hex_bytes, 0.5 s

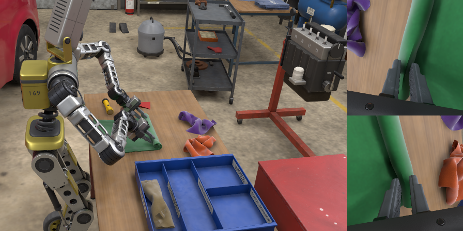R -32 1090 1696, 67 68 30, 67 -73 16, 15. L -83 1089 1900, 74 68 3, -66 73 -16, 15. Base. Camera 1130, 4 49 87, 100 -7 0

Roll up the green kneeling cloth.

7FC8017A0800800800DCC8048017A7800800800DCE800800800
